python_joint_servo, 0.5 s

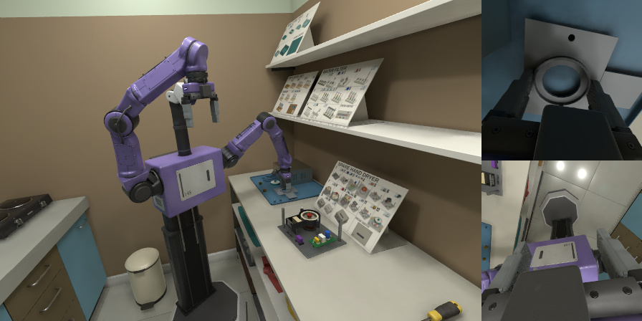R joints 169 8 52 60 59 -164 118, 351 -74 598, 0 0 -100, 0 -100 0, 94. L joints 148 38 -66 108 41 -35 -31, 176 638 29, 0 0 -100, 86 -51 0, 78. Torso joints 785. Base. Camera 975 -497 682, -70 65 -30, 70 71 -8
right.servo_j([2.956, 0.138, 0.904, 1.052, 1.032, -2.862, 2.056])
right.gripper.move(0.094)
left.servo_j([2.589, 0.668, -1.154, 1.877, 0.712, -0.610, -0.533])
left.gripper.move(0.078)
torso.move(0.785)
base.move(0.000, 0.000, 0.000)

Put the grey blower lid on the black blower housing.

right.servo_j([2.955, 0.136, 0.903, 1.050, 1.034, -2.863, 2.057])
left.servo_j([2.619, 0.605, -1.192, 1.900, 0.714, -0.667, -0.507])
left.gripper.move(0.068)
